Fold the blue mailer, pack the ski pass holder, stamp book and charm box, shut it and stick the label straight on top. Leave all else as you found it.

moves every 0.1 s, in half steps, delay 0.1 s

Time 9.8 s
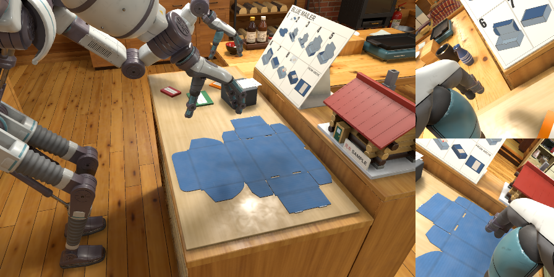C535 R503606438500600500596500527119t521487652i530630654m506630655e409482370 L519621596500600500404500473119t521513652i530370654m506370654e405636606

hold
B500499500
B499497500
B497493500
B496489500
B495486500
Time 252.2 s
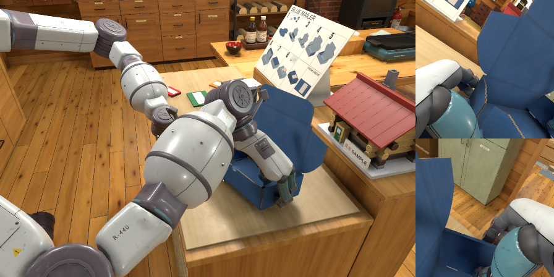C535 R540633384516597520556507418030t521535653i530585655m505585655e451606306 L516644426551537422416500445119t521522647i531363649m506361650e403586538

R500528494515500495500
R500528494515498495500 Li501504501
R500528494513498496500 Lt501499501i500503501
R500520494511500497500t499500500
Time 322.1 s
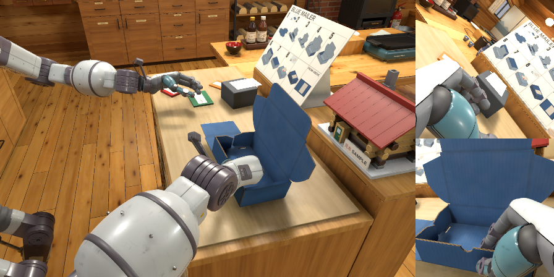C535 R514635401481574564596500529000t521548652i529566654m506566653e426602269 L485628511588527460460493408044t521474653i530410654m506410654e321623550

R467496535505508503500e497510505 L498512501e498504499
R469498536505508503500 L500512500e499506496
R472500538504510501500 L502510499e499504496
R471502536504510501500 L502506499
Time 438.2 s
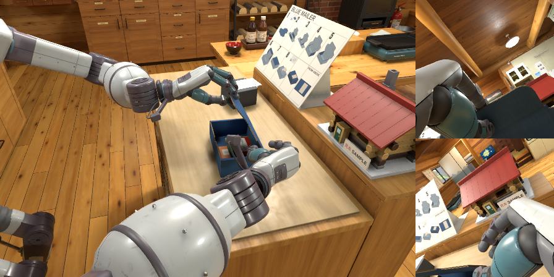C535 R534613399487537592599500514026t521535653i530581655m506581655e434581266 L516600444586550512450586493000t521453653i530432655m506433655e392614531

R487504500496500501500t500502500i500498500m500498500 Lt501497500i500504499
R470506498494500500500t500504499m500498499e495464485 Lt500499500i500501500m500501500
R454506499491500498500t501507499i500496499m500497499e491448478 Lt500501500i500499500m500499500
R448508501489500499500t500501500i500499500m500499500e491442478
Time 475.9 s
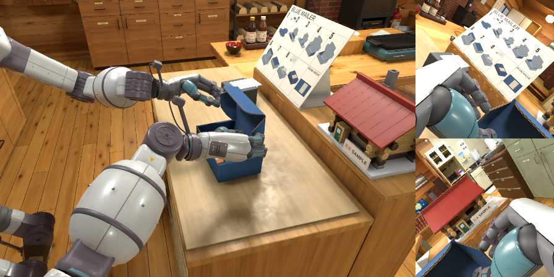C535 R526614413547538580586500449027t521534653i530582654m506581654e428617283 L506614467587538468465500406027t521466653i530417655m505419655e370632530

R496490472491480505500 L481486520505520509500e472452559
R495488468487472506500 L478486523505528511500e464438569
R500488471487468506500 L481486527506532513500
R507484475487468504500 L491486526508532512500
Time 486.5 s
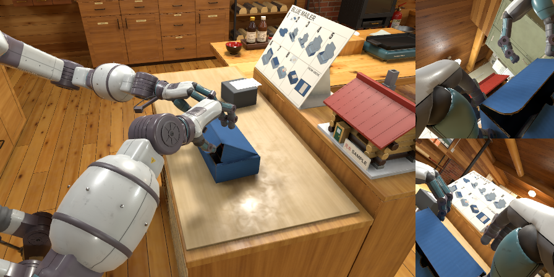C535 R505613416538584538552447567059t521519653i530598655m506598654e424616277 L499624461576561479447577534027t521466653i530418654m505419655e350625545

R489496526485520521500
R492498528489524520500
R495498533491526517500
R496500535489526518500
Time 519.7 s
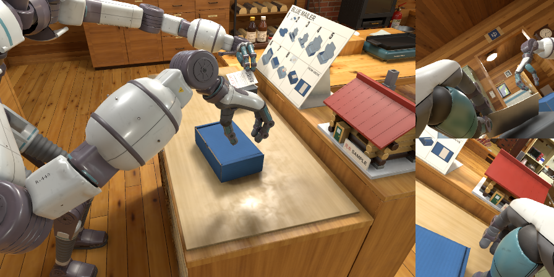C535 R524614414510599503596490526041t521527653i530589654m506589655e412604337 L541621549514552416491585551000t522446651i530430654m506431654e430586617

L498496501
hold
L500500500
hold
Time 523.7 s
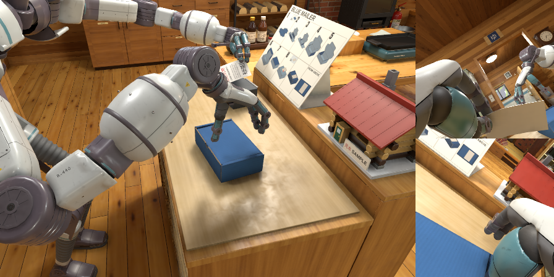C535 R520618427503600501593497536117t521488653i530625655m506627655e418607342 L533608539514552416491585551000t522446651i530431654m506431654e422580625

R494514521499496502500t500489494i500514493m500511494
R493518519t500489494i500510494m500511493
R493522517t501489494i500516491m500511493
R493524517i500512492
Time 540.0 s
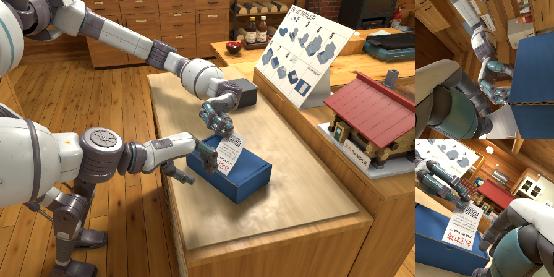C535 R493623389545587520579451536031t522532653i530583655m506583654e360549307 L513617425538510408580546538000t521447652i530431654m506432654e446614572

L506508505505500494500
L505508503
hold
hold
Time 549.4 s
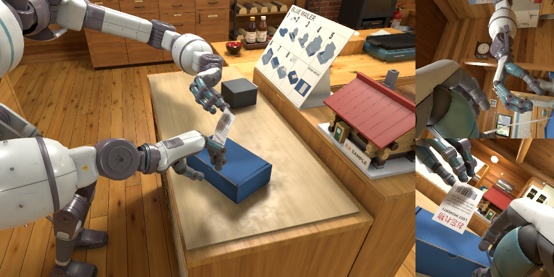C535 R498625394548584525574446539031t522532653i530583655m506583654e357575309 L507605435549533419558557558040t521472653i530412655m505412654e445598592

R494504481504506493500e468532505 L504500478498490520500
Re480522504 L506498477498490520500
R499500496 L506498479498490521500t500500501
L506498479498490521500
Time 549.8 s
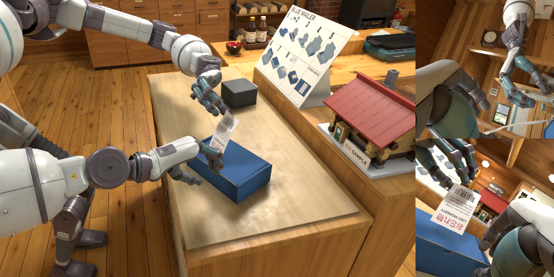C535 R497626391553581525573442536031t522532653i530583655m506583654e353579310 L508605431549538421547564560040t521472653i530412655m505412654e446598590

L504502480498490521500
L506502477498488520500
L508502477498488520500
L510504476498490521500
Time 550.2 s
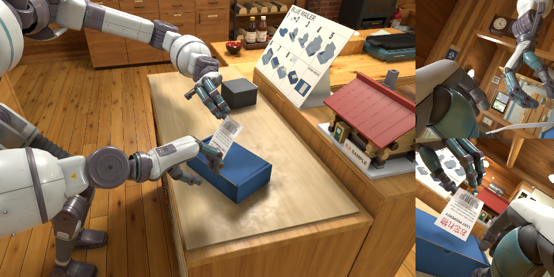C535 R497625391553581525573442536031t522532653i530583655m506583654e353578310 L510605427548544425532571562040t521472654i530412655m505412654e448597587

L510504476498490521500
L506506479498492515500
L504506486499494511500
L502502493
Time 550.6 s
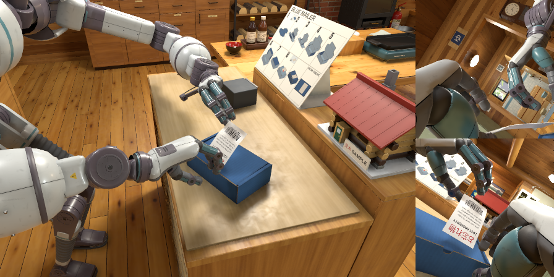C535 R497625391553581525573442536031t522532653i530583655m506583654e353579310 L511606422546550427518576563040t521472654i530412655m505412654e450598583

Lt500500499
hold
hold
hold
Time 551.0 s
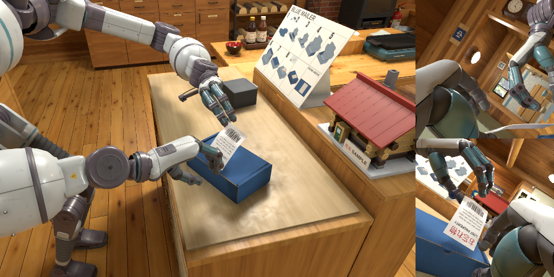C535 R497625391553581525573442536031t522532653i530583655m506583654e353579310 L512607421546551428515576563040t521472653i530412655m505412654e450598582

hold
hold
Lt500500501
hold
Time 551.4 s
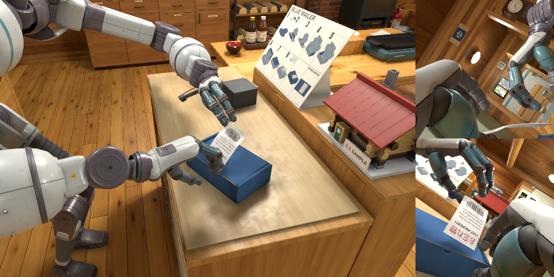C535 R497625391553581525573442536031t522532653i530583655m506583654e353578310 L512607421546551428515576563040t521472653i530412655m505412654e450598582

L502502499500498500500
L502504501500496500500
L501508502499494498500
L501512504498492499500
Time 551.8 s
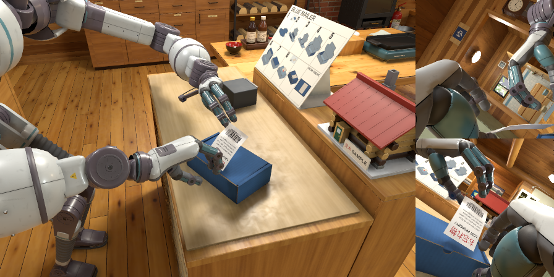C535 R497625391553581525573442536031t522532653i530583655m506583654e353578310 L512607421547551428514576563040t521472654i530412655m505412654e450599582

L499518502498490499500
L501518502497490497500
L500518500499490496500
L500518500499492498500
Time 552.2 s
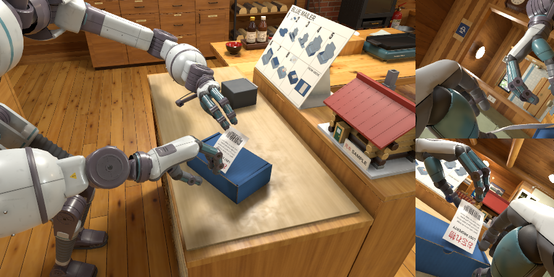C535 R497625391553581525573442536031t522532653i530583655m506583654e353578310 L512611422553549431511577563040t521472654i530412655m505412654e445609581

L501516502499494498500t500500499
L504516505
L504516505
L508514506
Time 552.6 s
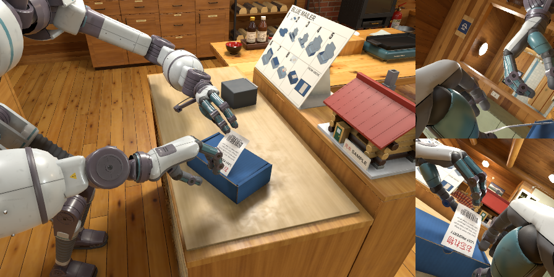C535 R497625391553581525573442536031t522532653i530583655m506583654e353578310 L513613422556549433509577563040t521472653i530412655m505412654e443613580

L511512507
L509512508501500498500
L506516507t500500501
L506518505503500497500
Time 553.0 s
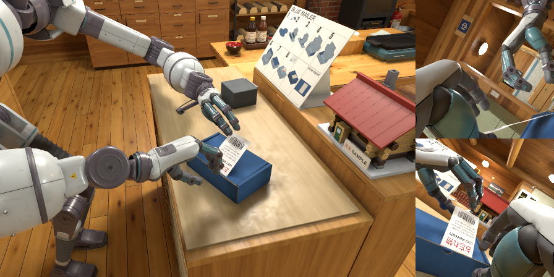C535 R497625391553581525573442536031t522532653i530583655m506583654e353578310 L514616424556548433510577563040t521472653i530412655m505412654e442614581

L506518505505500494500
L505516503506500492500
L503518503506500492500
L501516502508500491500
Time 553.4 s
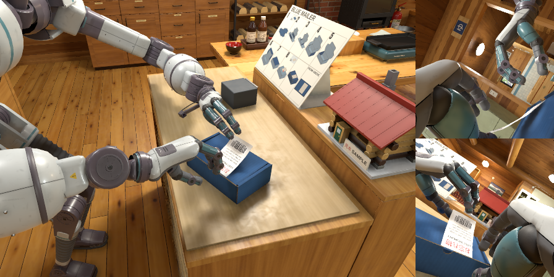C535 R497625391553581525573442536031t522532653i530583655m506583654e353578310 L515620425558548434513574566040t521472654i530412655m505412654e441615581

L499514502508500493500
L500510500508500493500
L500510500507500494500
L499508498505500494500t500499499
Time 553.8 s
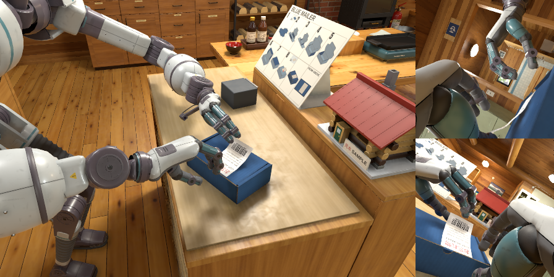C535 R497625391553581525573442536031t522532653i530583655m506583654e353579310 L516623425561548437517569570040t521472654i530412655m505412654e442613581

L499504498503500497500
hold
hold
Lt500501500
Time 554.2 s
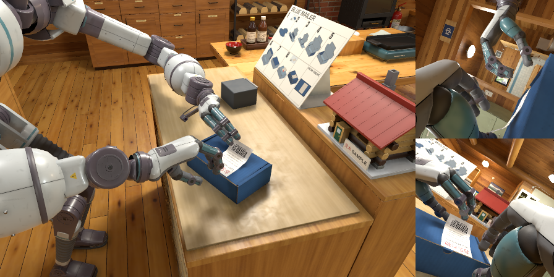C535 R497625391553581525573442536031t522532653i530583655m506583654e353579310 L516624425562548438519568571039t521471653i530412655m505412654e443612581

hold
hold
Lt500501501
L501500502
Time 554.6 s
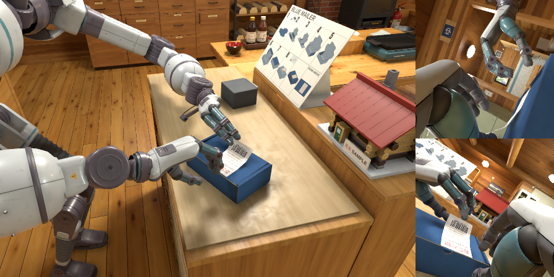C535 R497625391553581525573442536031t522532653i530583655m506583654e353579310 L516624425562548438519568571040t521472653i530412655m505412654e443612581

hold
hold
hold
R494504500t500497500i500503500m500504500
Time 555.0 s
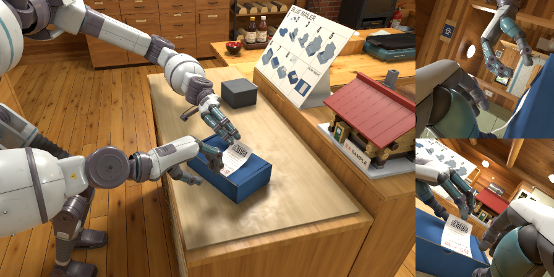C535 R497625391553581525573442536031t522532653i530583655m506583654e353578310 L516624425562548438519568571041t521473654i530412655m505412654e443612581

R490506501499498502500t500493500i500507500m500507500
R484510503497494505500t500490500i500510500m500510500
R483510505496492507500t500489500i500511500m500511500 Lt501499500
R481514506495492510500t500489500i500511500m500511500
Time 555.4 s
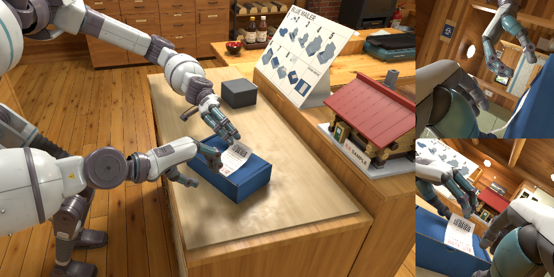C535 R495626391551582525573443538043t522526653i530590655m506590654e353575309 L516624425562548438519568571041t521473654i530412655m505412654e443612581

R485512505495492510500t500489500i500511500m500511500 Lt500499499
R487512506495492510500t500488500i500511500m500511500
R491510505495494510500t500488500i500511500m500511500
R498506499496496507500t500488500i500511500m500511500e514476498
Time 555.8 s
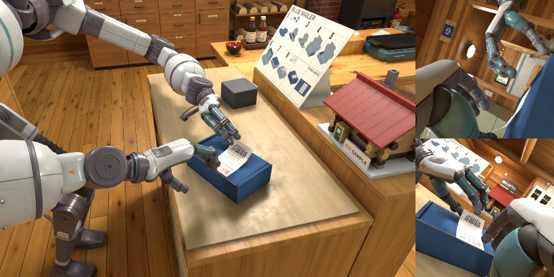C535 R491630392543587525575450544074t521511654i530605655m506605654e358560307 L516624425562548438519568571039t521472653i530412655m505412654e443612581

R499504498496496507500t500489500i500511500m500511500e498516501
R498506507496494507500t500489500i500511500m500511500e497538503
R500502515496492507500t500491500i500509500m500509500e505532503 Lt500501500
R502502514496492507500e511520503
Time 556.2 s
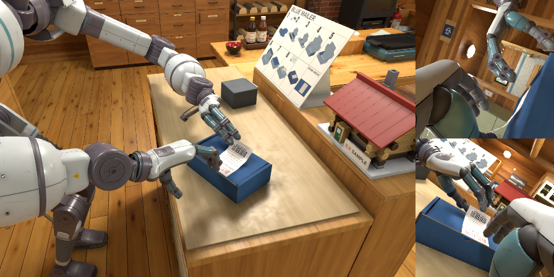C535 R490631393538590523575456549102t521497654i530620655m506619655e359566308 L516624425562548438519568571039t521472653i530412655m505412654e443612581

R508502512495494510500e516528504 Lt500501501
R514500512495494510500
R515504514495494510500
R515502514494494508500
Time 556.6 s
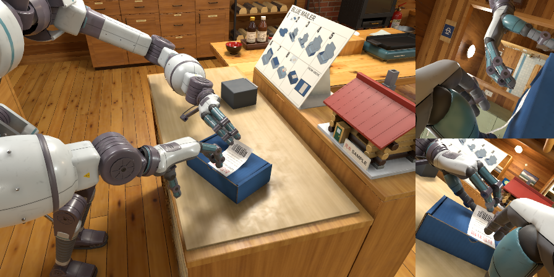C535 R492632396531593522576463554110t521493654i530623655m506623655e362575309 L516624425562548438519568571041t521473654i530412655m505412654e443612582

R512506513494494508500
R512510511495494506500
R509512508497498503500 Lt501499500
R505512503499500502500
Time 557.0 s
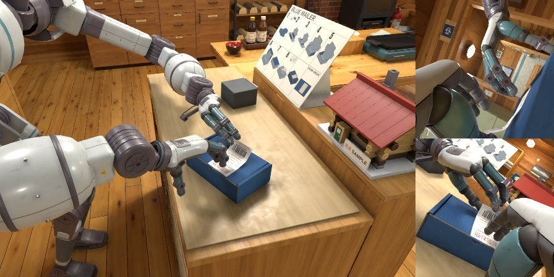C535 R494633398525595519575468558110t521493654i530623655m506623655e365583311 L516624425562548438519568571041t521473654i530412655m505412654e443612582

R502512499
R501510498 Lt500499499
R500510500
R500510500
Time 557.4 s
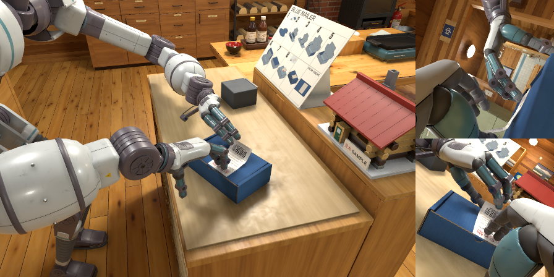C535 R495635398524595519575469558110t521493654i530623655m506623655e366586312 L516624425562548438519568571040t522472654i530412655m505412654e443612582

R500512500
R500512500
R500512500
Lt499501500
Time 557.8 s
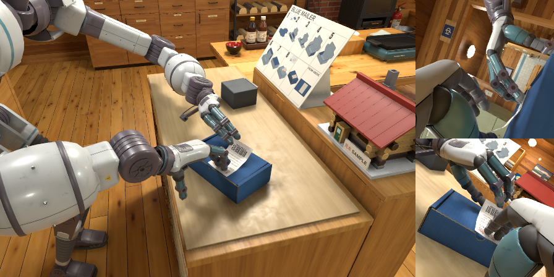C535 R494637398525595519575468558110t521493654i530623655m506624654e366586312 L516624425562548438519568571039t522472653i530412655m505412654e443612582

hold
Lt499501501
hold
Ri499500500m500498501
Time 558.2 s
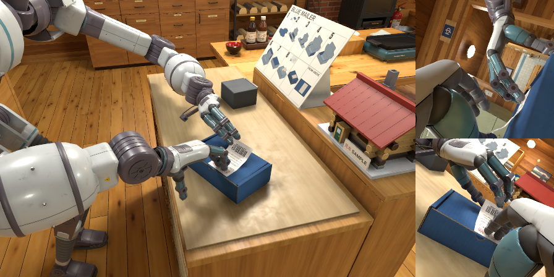C535 R495637398526595520575467558111t521493654i530623655m506624654e366586312 L516624425562548438519568571040t521472653i530412655m505412654e443612582

hold
Lt500499500
hold
R502504499m500497502 Lt501499500
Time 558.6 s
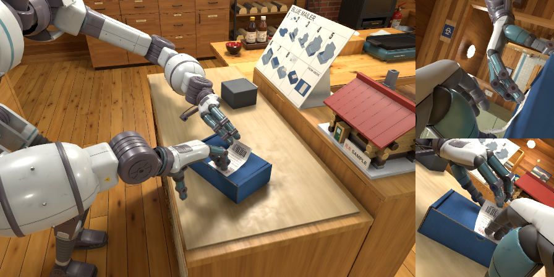C535 R495637398526595520575467558111t521493654i529624655m506624654e366586312 L516624425562548438519568571041t521473654i530412655m505412654e443612582

R502498499
R502492501i501500500 Lt501499499
R502488501
R507490504m500500499
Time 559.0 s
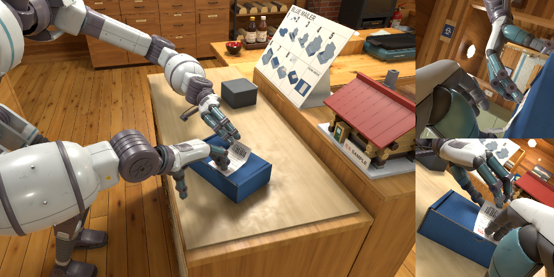C535 R495636398525595519575469558109t521493654i530623655m506622656e366586312 L516624425562548438519568571040t522472653i530412655m505412654e443612582

R513494509m500501499
R513502509m500502499 Lt500501500
R509508503
R504510501
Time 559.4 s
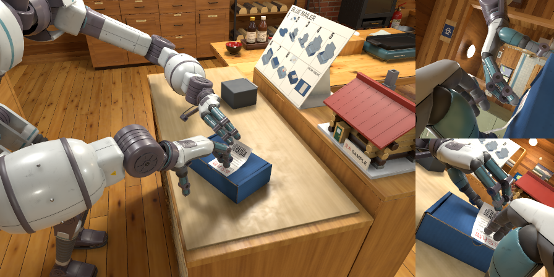C535 R497635400524595519575469558110t521493654i530623655m506622655e368589314 L516624425562548438519568571039t522472653i530412655m505412654e443612582

R500510500
R500510500
R499512498 Lt500500501
hold
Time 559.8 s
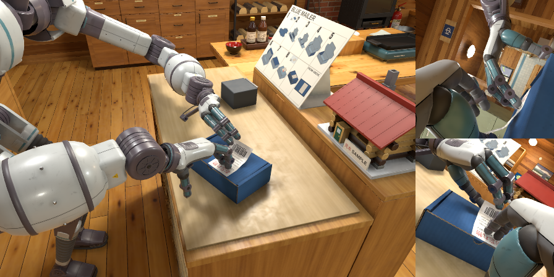C535 R497636400525595519575469558111t521493654i530623655m506624654e369590314 L516624425562548438519568571040t522472653i530412655m505412654e443612582

R500510500
Rm500498501
hold
R500504500m500498501
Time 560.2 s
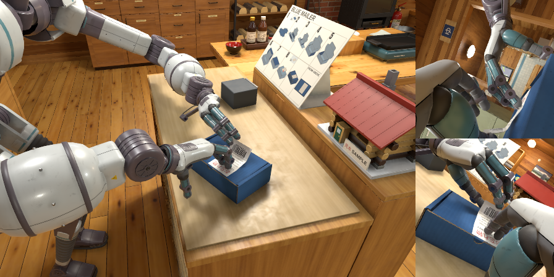C535 R497637400526595519575468558111t521493654i530624655m506625654e368590314 L516624425562548438519568571040t521472654i530412655m505412654e443612582

R501498502m500497501
R503492503
R505484503 Lt500500499
R509486503
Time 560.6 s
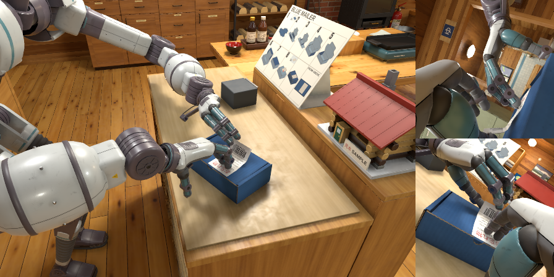C535 R497636400525595519575469558110t521493654i530624655m506623655e369591314 L516624425562548438519568571040t521472654i530412655m505412654e443612582

R517492507m500501500
R517504507m500501499
R512510505
R503516503
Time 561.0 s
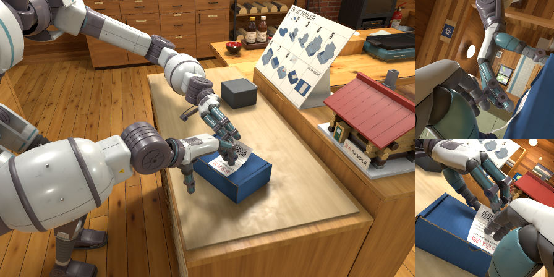C535 R501635401524595519575469558110t521493654i530624655m506623655e372594316 L516624425562548438519568571040t521472653i530412655m505412654e443612582

R500514500m500501500
R498514499
R498516501
Lt499499501
